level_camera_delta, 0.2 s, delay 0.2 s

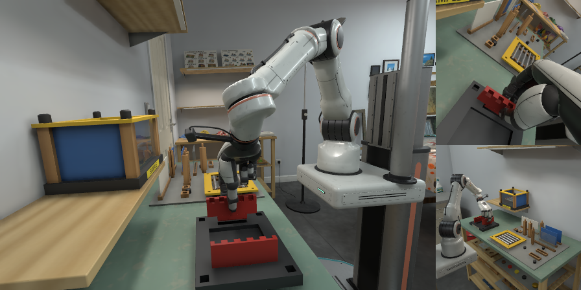R 24 255 543, 0 100 0, -9 0 100, 8, tips 21 53 176, 33 82 178, 8 82 178, -14 61 80, -31 60 72. Base. Camera 342, -1 18 98, 100 5 0

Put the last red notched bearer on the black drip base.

R500503501500500500492t501524491i498488496m499486494r500500500l501499500 B500500500
